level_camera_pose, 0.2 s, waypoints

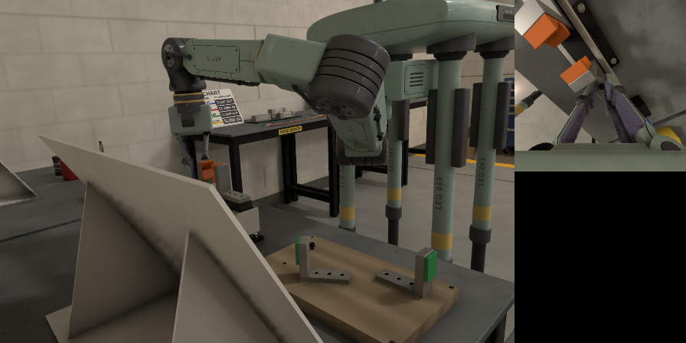R -143 188 769, 0 100 0, -100 0 -10, 14. Base. Camera 315, -2 24 97, 100 7 0
R464547442500600500400500490014 B500500500

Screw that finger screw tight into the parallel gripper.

R464547442500600500400500491000
